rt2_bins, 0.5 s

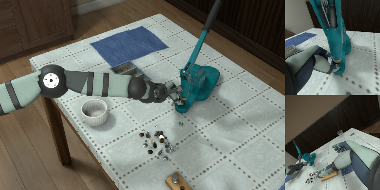R 455 -361 960, 41 90 -15, 90 -42 -9, 81, tips 13 -10 103, 18 89 104, 3 89 105, -11 90 102. L 757 54 793, 53 -38 -76, -59 -80 0, 9, tips 14 -25 105, 13 -55 105, 5 -38 52, -9 -37 47. Camera 181 -480 1543, 44 58 -69, 81 -59 2

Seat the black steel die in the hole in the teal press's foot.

0 128 128 128 128 128 128 0 128 128 128 128 128 128 128 128 128 128 128 128 131 126 128 128 128 128 255 128 128 128 128 128 128 128 128 128 128 128 128
